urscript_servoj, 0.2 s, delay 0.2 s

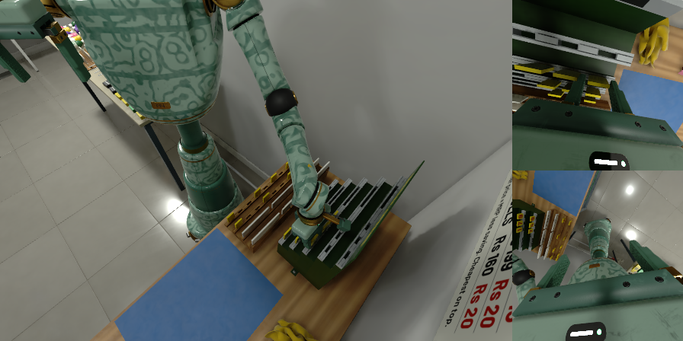R joints 122 25 -93 106 -96 112 -136, 342 -65 714, 0 0 -100, 0 -100 0, 110. L joints 27 26 -4 60 44 -93 67, 489 475 270, 16 18 -97, 74 -67 0, 43. Torso joints 711. Base. Camera 728 337 959, -57 -4 -82, -3 100 -3
servoj([2.1290, 0.4284, -1.6266, 1.8490, -1.6744, 1.9583, -2.3667]) # right
rq_move(0) # right
servoj([0.4719, 0.4575, -0.0665, 1.0519, 0.7678, -1.6192, 1.1728]) # left
rq_move(156) # left
set_torso([0.711])
set_base([0.000, 0.000, 0.0000])

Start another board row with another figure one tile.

servoj([2.1293, 0.4288, -1.6260, 1.8504, -1.6742, 1.9582, -2.3655]) # right
servoj([0.4360, 0.4561, -0.0386, 1.1536, 0.7963, -1.7101, 1.2217]) # left
set_base([0.000, 0.000, -0.0004])
